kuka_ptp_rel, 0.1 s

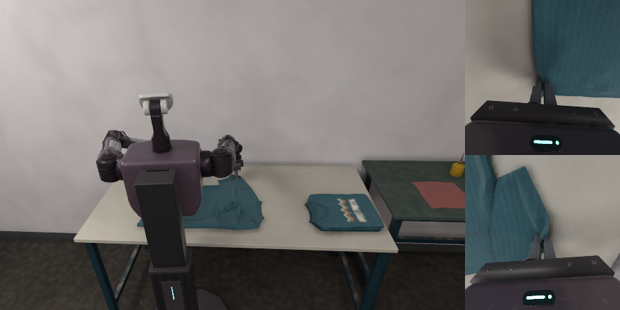R joints 78 9 -144 18 -55 47 26, 638 -309 14, -6 0 -100, 100 6 -6, 5. L joints 88 18 -126 62 -59 17 42, 563 177 14, -6 0 -100, -99 11 6, 5. Torso joints 766. Base. Camera -998 -251 1123, 87 -2 -50, -4 -100 -3

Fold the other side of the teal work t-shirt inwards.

R: PTP_REL {A1 -0.03, A2 -0.03, A3 -0.09, A4 -0.05, A5 0.06, A6 0.08, A7 0.06}
R: GRIP(6.5)
L: PTP_REL {A1 -0.09, A2 -0.13, A3 -0.03, A4 -0.26, A5 0.01, A6 0.12, A7 -0.07}
L: GRIP(0.0)
